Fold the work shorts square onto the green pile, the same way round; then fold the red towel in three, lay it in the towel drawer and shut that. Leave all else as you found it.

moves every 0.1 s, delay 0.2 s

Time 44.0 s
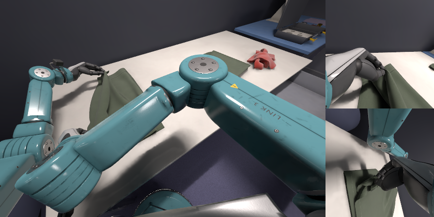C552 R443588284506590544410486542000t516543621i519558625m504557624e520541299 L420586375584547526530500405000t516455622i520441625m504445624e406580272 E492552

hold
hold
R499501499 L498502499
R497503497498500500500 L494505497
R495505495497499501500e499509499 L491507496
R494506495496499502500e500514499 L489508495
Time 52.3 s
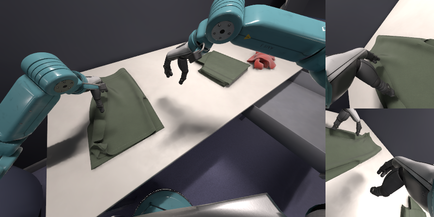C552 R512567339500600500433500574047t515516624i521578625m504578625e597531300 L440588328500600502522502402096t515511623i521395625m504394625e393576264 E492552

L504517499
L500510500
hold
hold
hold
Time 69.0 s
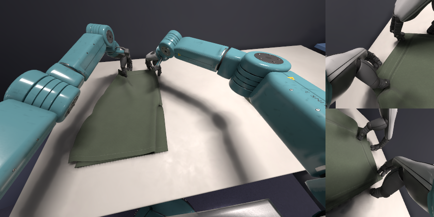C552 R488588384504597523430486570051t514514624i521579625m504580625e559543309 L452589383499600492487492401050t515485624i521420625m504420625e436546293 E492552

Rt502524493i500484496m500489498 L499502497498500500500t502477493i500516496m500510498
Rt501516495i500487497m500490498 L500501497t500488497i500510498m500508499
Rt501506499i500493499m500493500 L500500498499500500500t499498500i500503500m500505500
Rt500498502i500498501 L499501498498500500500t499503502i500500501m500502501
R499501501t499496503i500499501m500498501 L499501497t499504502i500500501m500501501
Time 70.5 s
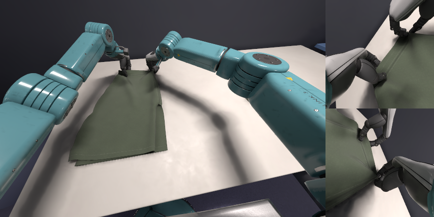C552 R488589384504597524430485570001t516542621i521558624m504559623e558544309 L451589378498599486487486402005t516460622i521441624m504439624e433549292 E492552

Li500514495
Rt502513494i500487495
Rt502512496i499488496 Li499514495
Rt502515494i499485495m500498500 Lt502481491i498515494m501506497
Rt502516493 Lt502480491i498516494
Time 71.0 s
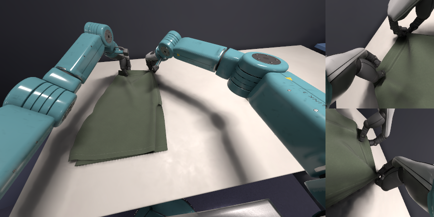C552 R488589385504597524430485570000t516544621i521558625m504553622e557544309 L451589377498599486487486402002t516458622i520441624m504441623e432550292 E492552

Rt503518491i499483493m500497499 Lm500506498
Rt503519491i498482493m500497499 Li500516494
Lm500507498
Lt502479491i500517494
Rt505519491i500481492m501498500 Lt502479490
hold
Ri501480492 Lt502478490i498518493m500507497
Rm500498499
Lm501507497
Rm500497499 Lt502477489
Lm501508497
Rt506520491 L498503500
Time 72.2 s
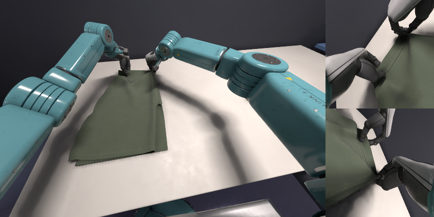C552 R488589384504597524430485570000t513545621i518558625m505550622e557544309 L451589378498599486487486402001t516458623i520441625m504443624e432550292 E492552

R501497500500501500500 L498499499501500500500
R501493500 L499495499
R500488499499502500500 L499489498503500500500i500519492
R501484498499503500500i502479491 L500483497504500500500
R501481496500503500500t506520490 L500480495505500499500
R501481495501502500500 L501479493505500499500
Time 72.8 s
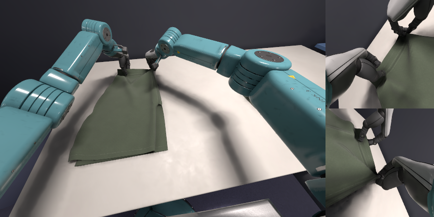C552 R488584384504597523432486572000t514545622i521558626m505551623e558541309 L451584377498600490487490401001t517458623i522442625m504443624e428552291 E492552

R501481492501502501500t503519491i494483492m500496498 L501480491505500499500
R501480490 L501481489505500499500
R502481488501501501500 L501481488506500499500
R503481488501502501500i498481492 L501482487506500499500
R503482487 L502482487505500499500
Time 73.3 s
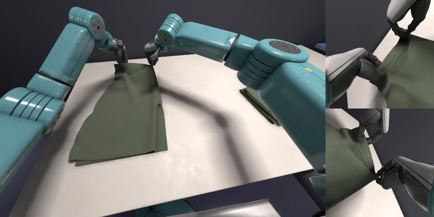C552 R488574379504597525435484574000t512548621i521556625m504553624e563536309 L452574372500600500487500401001t517458623i522442625m504443624e421556288 E492552

R502482487501501501500t505518491 L502483486505500499500
R502483487i491487494m500494498 L502483486504500499500
R503484486 L502484486504500500500
R503484485501501501500i493486493m501494497 L503484485504500500500
R504485485i496483492 L502485484504500499500
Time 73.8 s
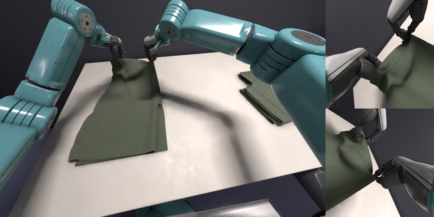C552 R490565373503596526436481575000t512550620i523554625m503553624e568531308 L453565366501600510487510401001t517458623i522442625m504443624e415558286 E492552

R503486485t507516492 L502486484503500499500e490500496
R503488486500500500500 L502488485503500499500
R502491488i493485493 L502490488503500500500
R502493491500501500500 L501493491
R501496495i495483492 L500496495501500500500
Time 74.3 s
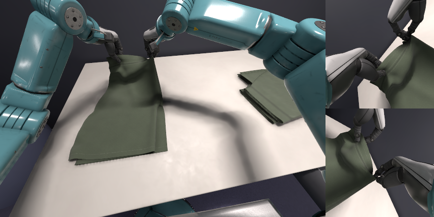C552 R491558365502596528437480575000t512551620i524553625m504553624e573528307 L454558358502599517487517402000t517458623i522441625m504443625e411559284 E492552

R501499499500500500500m501490495 Lt501477489
hold
hold
hold
R501498497501500500500 L501498497
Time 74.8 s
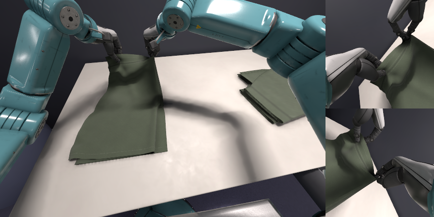C552 R491557364502596528438479575000t511551620i523554625m504555625e573527307 L454557357502598518487518402000t517458623i522441625m504443625e411559283 E492552

R501496493501501501500 L501496493502500500500
R502494490502501502500 L501493489504500499500
R502492487502501502500 L502492487504500499500
R503491485503501502500 L503492485504500499500
R504490484503501502500 L502491483505500500500
R503491484503501502500 L502491484505500500500
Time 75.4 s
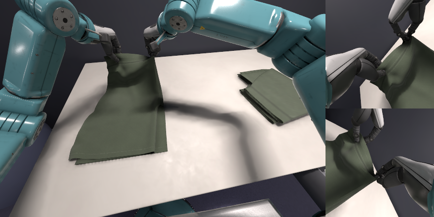C552 R492555360500595531439475576000t511550620i523554625m504555625e577526306 L455554352503597522487523403000t517458623i522441625m504443625e409561282 E492552

R503491485502501502500 L502491485504500499500
R503494488502501502500 L502493488503500499500
R502495492 L501495491502500500500
R501498496 L501498495501500500500
L500499498
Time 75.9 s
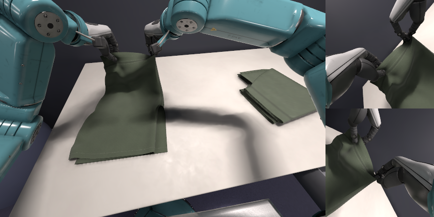C552 R493550352496593536442469575000t511550620i523554625m504555625e581525305 L456550345504595530488530406000t517457623i522441625m504443625e406562280 E492552

hold
hold
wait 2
R500499500 L500499500
R500495499e500497499 L500495500e501496499
R500488498501500500500e499491496 L500489499501500500500e503491497
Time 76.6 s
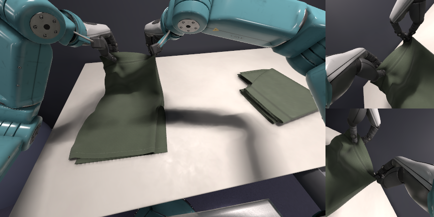C552 R493550352497593535442469575000t511550620i523554625m504555625e581525305 L456550344504595530488531406000t517457623i522441626m504443625e406562280 E492552

R500482498e499485494 L500482498e504485494
R500477498e499480492 L500477498e506480493
R501473499e498476491 L500473499e507476494
R501471500e498474491 L500471499e507474495
R500474500e498476492 L500474500e505476494
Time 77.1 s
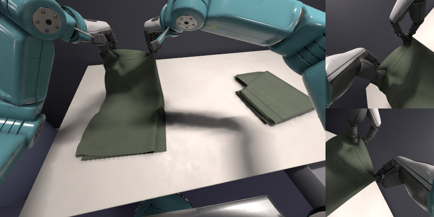C552 R493548356497593536442469575000t511550620i523554625m504555625e580525306 L456548348504595531488531406000t517457623i522441626m504443625e408562282 E492552

R500477500e498478492 L500478500e504478493
R500479500e499478492 L500479500e504478493
R501480500e499478492 L500479500e503479492
R501479500e499478492 L500479500e503478492
R500478500e498478492 L500478500e504477493
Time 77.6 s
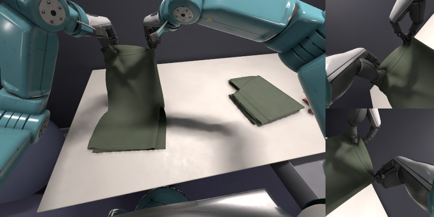C552 R492548361497593536442469575000t511550620i523554625m504555625e578524308 L455548354504595531488531406000t517457623i522441625m504443625e410561285 E492552

R500478500e498477493 L500478500e504477493
R500478500e498477493 L500478500e504478493
R500477501e498477493 L499477500e504477494
R500479501e498478493 L500477500e504477494
R500479500e498478493 L500478500e504477494
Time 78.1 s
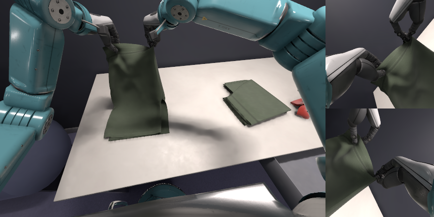C552 R491548367497593536442469575000t511550620i523554625m504555625e576524309 L454548360504595531488531406000t517457623i522441625m504443625e411561287 E492552

R500479500e498477493 L500479501e504478494
R500479500e498478494 L499480501e504479494
R500481501e498479494 L499481501e505479494
R501483501e498480494 L500483500e504481494
R501488501e499484496 L500487500e504485495
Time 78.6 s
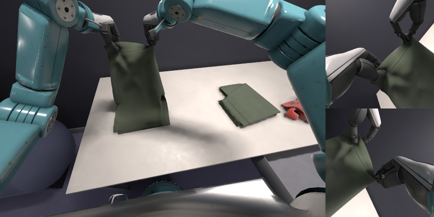C552 R490550372497593536442469575000t511550620i523554625m504555625e574525311 L454549365504595531488531406000t517457623i522441625m504443625e413562289 E492552

R500495501 Le504493497
L500499501
L500500501500500500500
hold
hold
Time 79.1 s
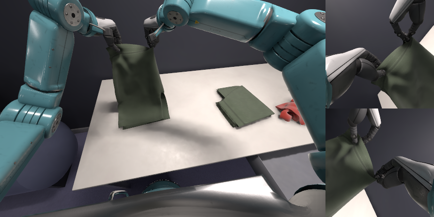C552 R490552374497593536442469575000t511550620i523554625m504555625e573526311 L453552367504595531488531406000t517457623i522441625m504443625e414564289 E492552

hold
hold
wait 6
R500495499500501500500 L499495499500501500500
R499490497501502499500 L499489499501502500500
R498484495502504499500 L498483499502503500500
